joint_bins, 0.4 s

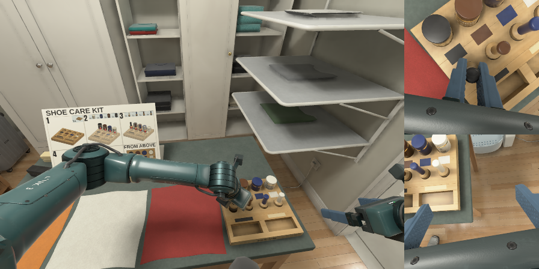R joints 54 86 -74 129 -120 41 -154, 422 -293 1015, 55 27 -79, 45 -89 0, 110. L joints 64 21 -91 103 -137 71 -123, 450 -21 925, 38 -22 -90, -50 -87 1, 15. Torso joints 497. Base. Head 12 38. Camera 114 18 1438, 77 16 -62, 21 -98 0

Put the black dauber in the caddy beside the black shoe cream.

128 128 128 128 128 128 128 255 124 128 125 125 123 123 129 23 128 128 128 128 128 128
